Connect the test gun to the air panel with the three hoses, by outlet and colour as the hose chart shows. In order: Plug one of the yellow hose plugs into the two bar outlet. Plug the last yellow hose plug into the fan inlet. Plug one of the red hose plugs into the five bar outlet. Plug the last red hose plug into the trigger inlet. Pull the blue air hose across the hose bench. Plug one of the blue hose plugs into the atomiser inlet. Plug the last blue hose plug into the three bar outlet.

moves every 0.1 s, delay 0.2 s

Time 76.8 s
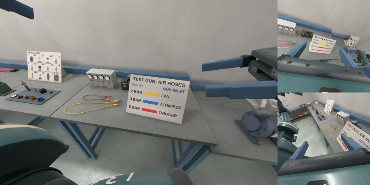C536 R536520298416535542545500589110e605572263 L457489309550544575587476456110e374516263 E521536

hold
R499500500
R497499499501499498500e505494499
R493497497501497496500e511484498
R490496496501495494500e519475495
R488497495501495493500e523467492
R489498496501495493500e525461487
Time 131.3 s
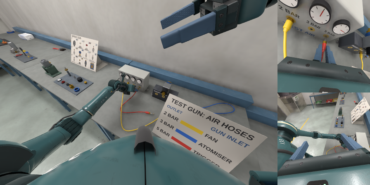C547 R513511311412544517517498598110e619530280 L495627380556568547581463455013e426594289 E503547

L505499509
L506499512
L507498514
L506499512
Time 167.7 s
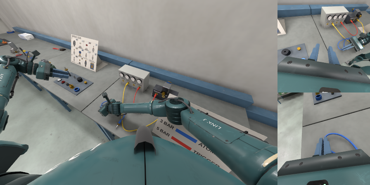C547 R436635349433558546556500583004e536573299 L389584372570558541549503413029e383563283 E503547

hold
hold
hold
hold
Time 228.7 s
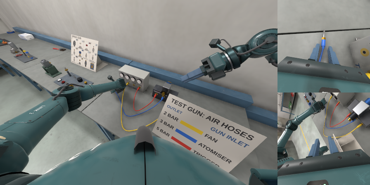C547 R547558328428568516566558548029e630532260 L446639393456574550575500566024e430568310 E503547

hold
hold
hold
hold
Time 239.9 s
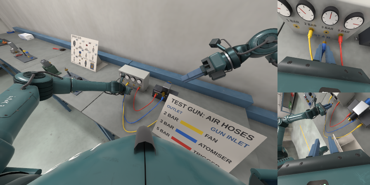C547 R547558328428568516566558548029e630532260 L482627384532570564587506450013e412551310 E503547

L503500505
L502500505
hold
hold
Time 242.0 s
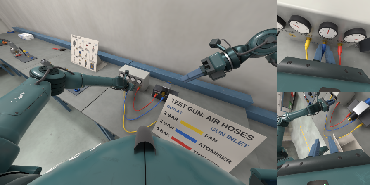C547 R547558328428568516566558548029e630532260 L487627392531572562587506450013e423549314 E503547

L506498509
L505498508
L503498505
L501498502
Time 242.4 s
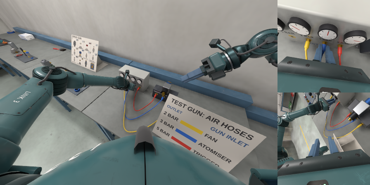C547 R547558328428568517566558548029e630532260 L488628393531572562587506450013e424549315 E503547

L501498501
hold
hold
L500498500
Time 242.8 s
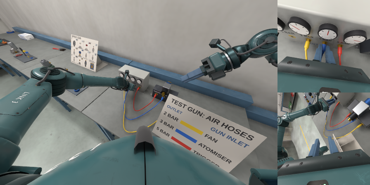C547 R547558328428568516566558548029e630532260 L487627392531571563587506450013e423550314 E503547

L499498498
hold
L499498498501500499516
hold
L499499498500500500500
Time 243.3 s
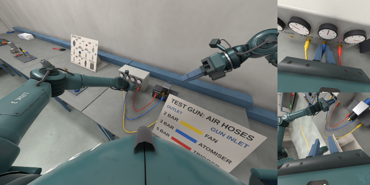C547 R547558327428568516566558548029e630532259 L487627392532571563587506450013e422550314 E503547

hold
hold
hold
hold
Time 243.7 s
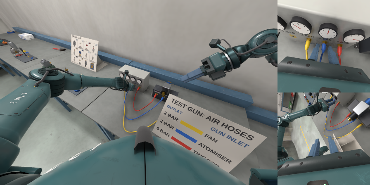C547 R547558328428568516566558548029e630532260 L487627392532570564587506450029e421551314 E503547

L497492493
L492483485500500499500
L483478476499499494500e464487489
L477478470497498488500
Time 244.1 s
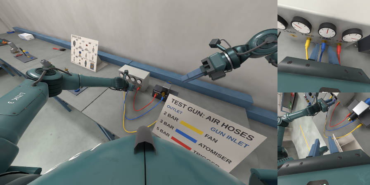C547 R547558327428568516566558548029e630532259 L486625390532570564587506450029e420550313 E503547

L472477466496497485500
L469476465495496484500
L467475464494494485500
L467474464494494486500e455487460
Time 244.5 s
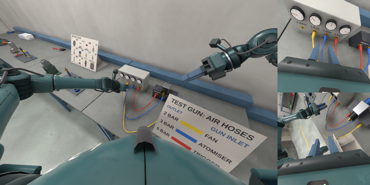C547 R547558328428568516566558548029e630532260 L476614377541566563588489453029e401546305 E503547

L469474467495494488500e462484461
L472476471496495491500e468486462
L478481476497497495500
L483487483
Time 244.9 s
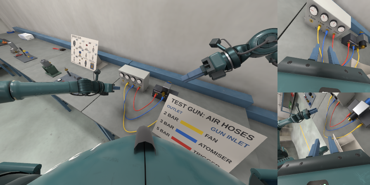C547 R547558328428568516566558548029e630532260 L462603363548563562588470463029e382541289 E503547

L491494491
hold
L500500500
hold
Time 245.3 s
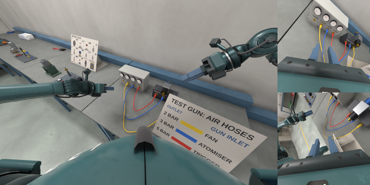C547 R547558328428568516566558548029e630532260 L456599356548562561588467465029e375538279 E503547

hold
hold
hold
hold
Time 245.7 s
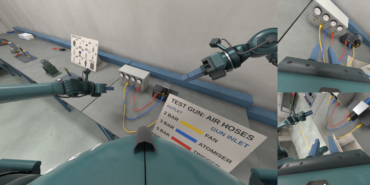C547 R547558328428568516566558548029e630532260 L456599356548562561588467465029e375538279 E503547

hold
hold
hold
hold
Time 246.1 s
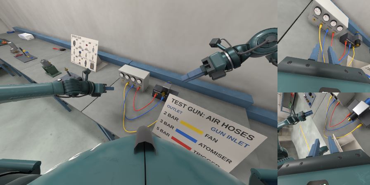C547 R547558328428568516566558548029e630532260 L456599356548562561588467465029e375538279 E503547

done
